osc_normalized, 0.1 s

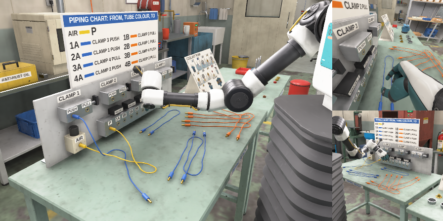R 556 -419 105, 39 -34 -86, -67 -74 -1, 13, tips 15 27 124, 15 66 125, 7 44 74, -10 40 66, -21 39 60. Base. Camera 486 638 528, 0 -92 -38, -100 0 1

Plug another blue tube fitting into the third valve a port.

[0.008, 0.000, -0.009, 0.007, 0.007, 0.056, 0.73, 0.000, 0.000, 0.000, 0.000, 0.000, 0.000, 0.000, 0.000, 0.000, 0.000, 0.000, 0.000, 0.000, 0.000, 0.000, 0.000, 0.000, 0.000]
